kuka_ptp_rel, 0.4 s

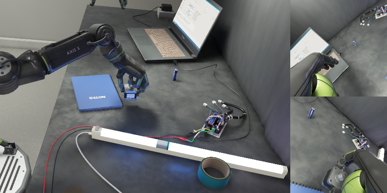R joints 66 13 -55 63 34 -72 36, 672 -89 74, 0 0 -100, 100 6 0, 36, tips 15 21 124, 24 73 125, 7 73 125, -10 41 57, -22 41 51. L joints 78 37 -50 95 53 -98 42, 574 200 260, 0 0 -100, -100 0 0, 96, tips 15 12 123, 21 -106 124, 4 -106 125, -13 -107 122, -28 -104 102. Torso joints 330. Camera 614 -959 644, 10 82 -56, 99 -5 11

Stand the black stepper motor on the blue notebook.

R: PTP_REL {A1 -1.89, A2 -2.37, A3 -1.06, A4 12.25, A5 -9.27, A6 -17.21, A7 21.43}
R: GRIP(21.1)
R: SET_thumb({thumb_x -0.1, thumb_y -0.9, thumb_z 0.1})
R: SET_ring({ring_x 0.1, ring_y 1.0, ring_z -0.6})
L: PTP_REL {A1 0.00, A2 -0.03, A3 -0.01, A4 -0.08, A5 -0.01, A6 0.03, A7 -0.04}
